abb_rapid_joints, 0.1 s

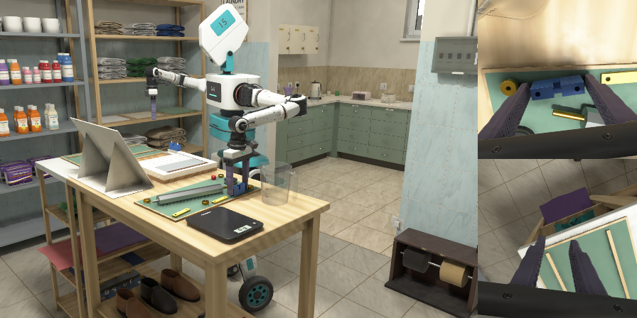R joints 101 76 -86 116 -81 102 -128, 379 -361 177, 0 -1 -100, 19 98 0, 38. L joints 96 105 -105 99 87 -81 -67, 281 595 30, 0 0 -100, 88 48 0, 88. Torso joints 405. Base. Camera 930 1982 572, -41 -87 -26, -91 42 1
T_ROB_R: MoveAbsJ [100.8,75.6,-85.6,115.6,-81.4,102.3,-128.2], vmax, fine, tool0;
T_ROB_R: g_MoveTo 38.0;
T_ROB_L: MoveAbsJ [95.5,105.1,-105.1,99.1,86.9,-80.6,-67.2], vmax, fine, tool0;
T_ROB_L: g_MoveTo 88.0;
Set_torso [405.3];
Set_base [0.0,0.0,0.0];

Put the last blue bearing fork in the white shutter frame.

T_ROB_L: MoveAbsJ [95.4,105.3,-105.1,99.2,86.9,-80.3,-67.2], vmax, fine, tool0;
